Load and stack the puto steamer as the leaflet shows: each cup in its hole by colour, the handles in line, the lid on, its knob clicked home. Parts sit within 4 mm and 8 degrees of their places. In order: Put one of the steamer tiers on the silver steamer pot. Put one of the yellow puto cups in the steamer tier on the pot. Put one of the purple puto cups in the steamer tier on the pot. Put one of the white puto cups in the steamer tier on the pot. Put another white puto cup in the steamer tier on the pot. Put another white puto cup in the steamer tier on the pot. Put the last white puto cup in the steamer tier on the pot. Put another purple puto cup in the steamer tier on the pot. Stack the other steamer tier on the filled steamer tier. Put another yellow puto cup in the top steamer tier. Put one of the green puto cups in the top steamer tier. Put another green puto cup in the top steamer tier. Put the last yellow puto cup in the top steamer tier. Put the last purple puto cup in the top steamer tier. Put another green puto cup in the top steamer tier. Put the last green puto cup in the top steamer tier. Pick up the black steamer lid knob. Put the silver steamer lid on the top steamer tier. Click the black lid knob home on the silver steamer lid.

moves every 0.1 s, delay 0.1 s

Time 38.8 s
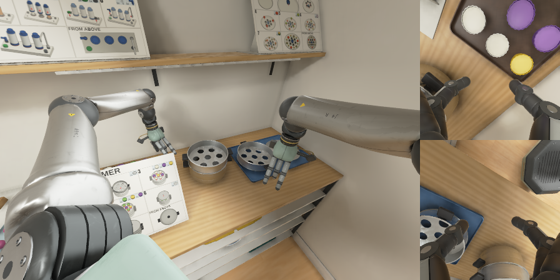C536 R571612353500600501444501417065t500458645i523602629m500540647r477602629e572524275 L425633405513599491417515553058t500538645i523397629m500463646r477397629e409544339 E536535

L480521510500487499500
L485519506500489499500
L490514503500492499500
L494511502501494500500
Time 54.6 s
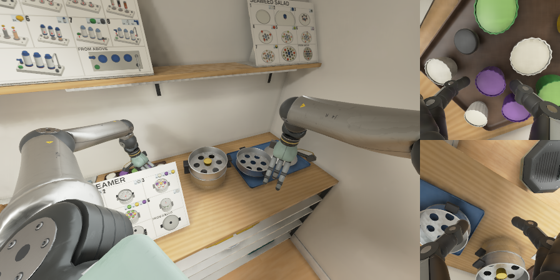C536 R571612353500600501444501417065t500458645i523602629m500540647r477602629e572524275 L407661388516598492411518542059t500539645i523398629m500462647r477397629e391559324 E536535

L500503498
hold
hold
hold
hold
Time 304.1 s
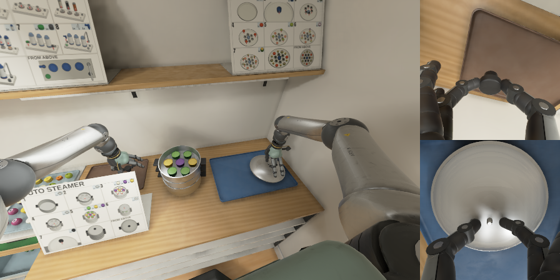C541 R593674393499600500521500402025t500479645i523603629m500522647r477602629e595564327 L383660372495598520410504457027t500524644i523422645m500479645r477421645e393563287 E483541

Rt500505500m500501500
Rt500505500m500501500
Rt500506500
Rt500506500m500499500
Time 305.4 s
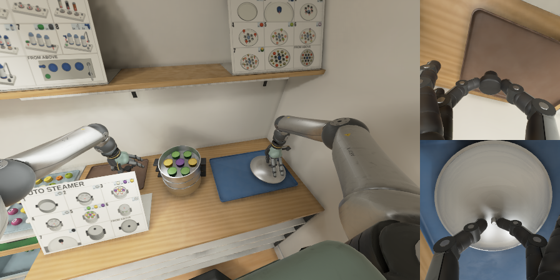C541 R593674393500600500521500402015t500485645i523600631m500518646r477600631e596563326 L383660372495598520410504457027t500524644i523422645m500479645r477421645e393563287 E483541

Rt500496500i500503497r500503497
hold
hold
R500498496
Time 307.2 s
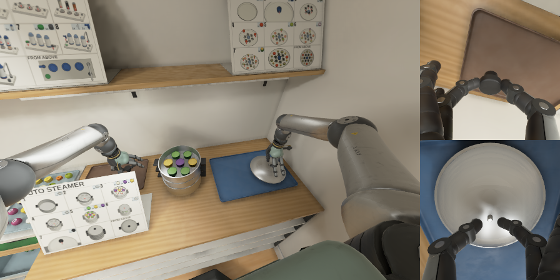C541 R593671391500600500521500402022t500479645i523601631m500519647r477600631e598562325 L383660372495598520410504457027t500524644i523422645m500479645r477421645e393563287 E483541

Rt500492503m500508502
Rt500474506m500526505
Rt500459504m500543503
Rt500455498m500546497
Rt500466495
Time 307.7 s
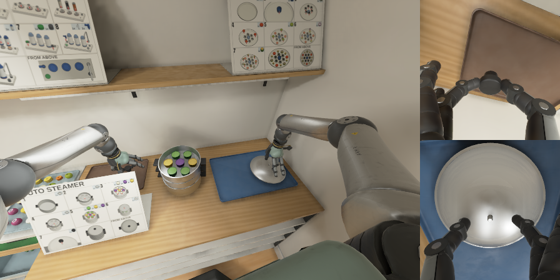C541 R593671391500600500521500402094t500446650i523601631m500557651r477600631e598562325 L383660372495598520410504457027t500524644i523422645m500479645r477421645e393563287 E483541

Rt500481495m500517495
Rt500489497
Rt500494498
Rm500501500
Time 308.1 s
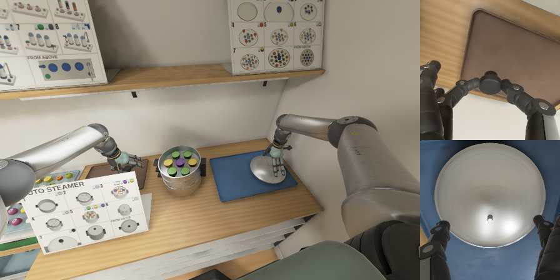C541 R593671391500600500521500402126t500426646i523601631m500574646r477600631e598562325 L383660372495598520410504457027t500524644i523422645m500479645r477421645e393563287 E483541

Rt500502499i500502498m500496500r500502498
Rt500506499m500492500
Rt500509500m500489500
Rt500510500m500490500
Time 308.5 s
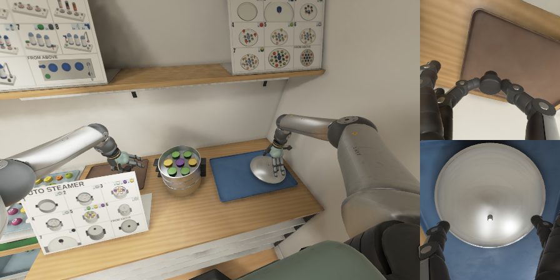C541 R593671391500600500521500402117t500431645i523600632m500566647r477600632e598562325 L383660372495598520410504457027t500524644i523422645m500479645r477421645e393563287 E483541

Rt500510500m500490500
Rt500508500m500490500
Rt500506500m500489500
Rt500506499m500488500
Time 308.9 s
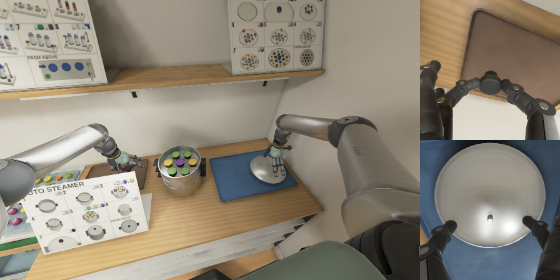C541 R593671391500600500521500402095t500441646i523600632m500554647r477600632e598562325 L383660372495598520410504457027t500524644i523422645m500479645r477421645e393563287 E483541

Rt500507499m500488497
Rt500507499m500488492
Rt500508500m500489489
Rt500508499m500490487
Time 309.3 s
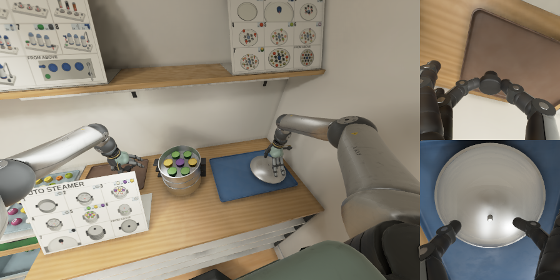C541 R593671391500600500521500402072t500448645i523600632m500537640r477600632e598562325 L383660372495598520410504457027t500524644i523422645m500479645r477421645e393563287 E483541

Rt500509496m500490491
Rt500510492m500490495
Rt500510489m500490498
Rt500510487m500490499
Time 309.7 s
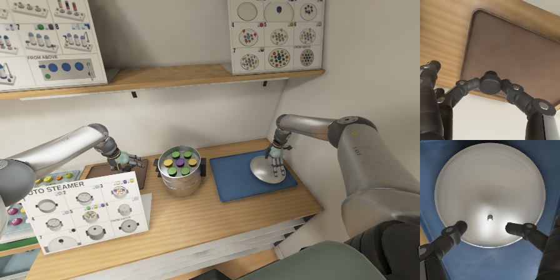C541 R593671391500600500521500402044t500462636i523600632m500524631r477600632e598562325 L383660372495598520410504457027t500524644i523422645m500479645r477421645e393563287 E483541

Rt500510491m500495500
Rt500508495m500495500
Rt500507498
Rt500506500
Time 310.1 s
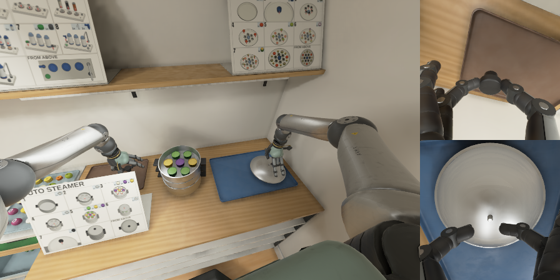C541 R593671391500600500521500402030t500471628i523600632m500519631r477600632e598562325 L383660372495598520410504457027t500524644i523422645m500479645r477421645e393563287 E483541

Rt500506501
Rt500506500
Rt500505500
Rt500505500
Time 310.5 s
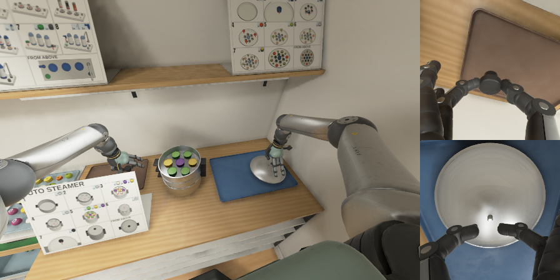C541 R593671391500600500521500402023t500477629i523600632m500518630r477600632e598562325 L383660372495598520410504457027t500524644i523422645m500479645r477421645e393563287 E483541

Rt500501499m500497499
Rt500503498i500500499m500492497r500500499
Rt500502500i500503497m500500501r500503497
Rm500503501
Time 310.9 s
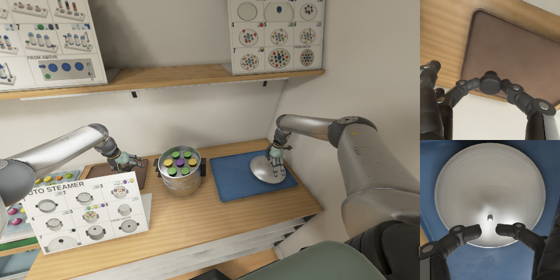C541 R593671391500600500521500402015t500480628i523598633m500513629r477598633e598562325 L383660372495598520410504457027t500524644i523422645m500479645r477421645e393563287 E483541

Ri500503498r500504496
hold
Ri500504496r500504496
Ri500503497r500504496
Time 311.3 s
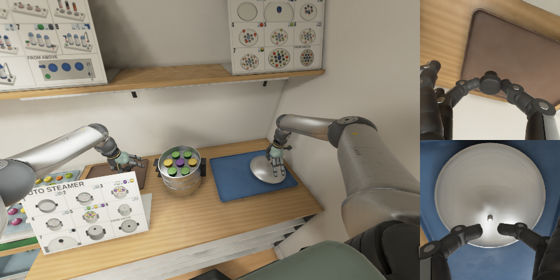C541 R593671391500600500521500402019t500481629i523600631m500518631r477598633e598562325 L383660372495598520410504457027t500524644i523422645m500479645r477421645e393563287 E483541

hold
R500500498
R500504498r500504496
R499506498
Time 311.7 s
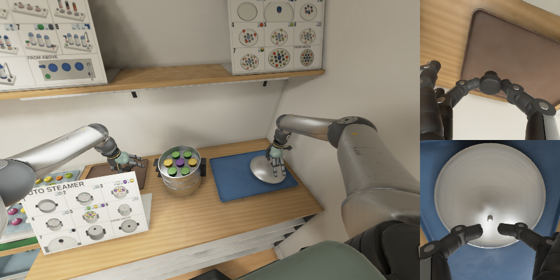C541 R593673391500600500521500402019t500481629i523603629m500518631r477598633e598562325 L383660372495598520410504457027t500524644i523422645m500479645r477421645e393563287 E483541

R499508498
R499508498
R500506498r500504496
R499504499
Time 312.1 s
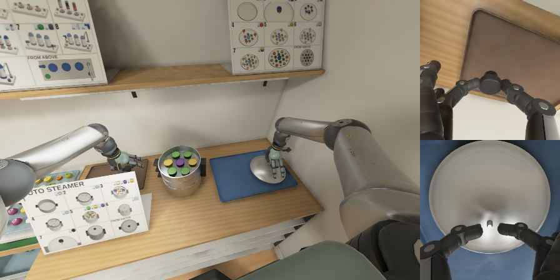C541 R593676391500600500521500402019t500481629i523603629m500518631r477597634e596564326 L383660372495598520410504457027t500524644i523422645m500479645r477421645e393563286 E483541

R499503498
R499502498
Rr500504497
hold
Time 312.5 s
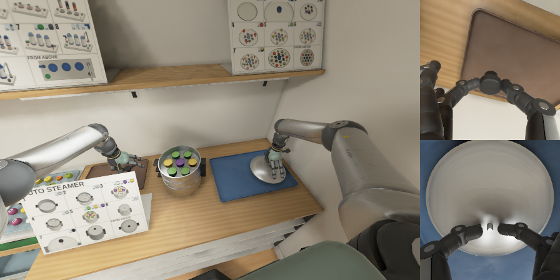C541 R593677391500600500521500402019t500481629i523603629m500518631r477598633e596566326 L383660372495598520410504457027t500524644i523422645m500479645r477421645e393563286 E483541

hold
Rt500503500m500496500r500504496
Rt500505500m500495500
Rm500495500
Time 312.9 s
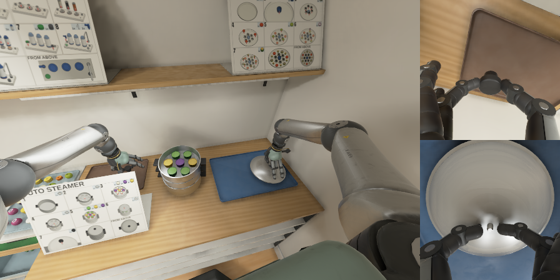C541 R593677391500600500521500402015t500483629i523603629m500515631r477599632e596566326 L383660372495598520410504457027t500524644i523422645m500479645r477421645e393563287 E483541

Rt500504500m500495500
Rt500503500m500495500
Rt500503500m500495500
Rt500504500m500500499
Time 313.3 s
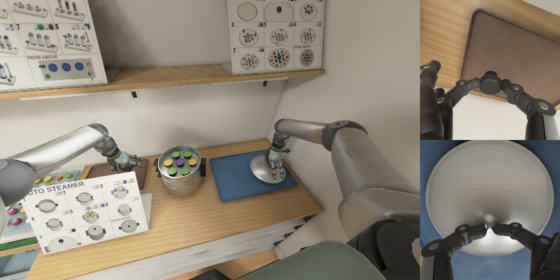C541 R593677391500600500521500402006t500487630i523603629m500511631r477599633e596566326 L383660372495598520410504457027t500524644i523422645m500479645r477421645e393563287 E483541

Rt500500499i500499501m500498499
Rt500501498i500496504m500495497r500502499
Ri500494505m500494497r500498502
R499499498t500502498i500494505m500494497r500496503
Ri500494505r500494504
